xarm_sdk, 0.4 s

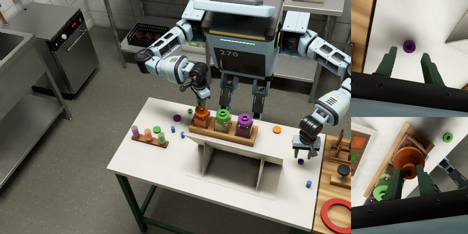R 400 -109 179, 0 0 -100, -66 -75 0, 27. L 482 401 66, 0 0 -100, 19 -98 0, 46. Base. Camera 1487 336 1410, -59 -32 -74, -37 92 -11
right.set_servo_cartesian([400.3, -108.6, 179.2, 180.0, 0.2, -41.4])
right.set_gripper_position(206)
left.set_servo_cartesian([481.9, 400.7, 65.9, 180.0, 0.0, 10.7])
left.set_gripper_position(357)
base.move(0.0, 0.0, 0.0)

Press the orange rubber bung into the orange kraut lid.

right.set_servo_cartesian([399.9, -109.2, 159.5, 180.2, 0.1, -41.4])
right.set_gripper_position(133)
left.set_servo_cartesian([481.9, 400.8, 66.0, 180.0, 0.0, 10.7])
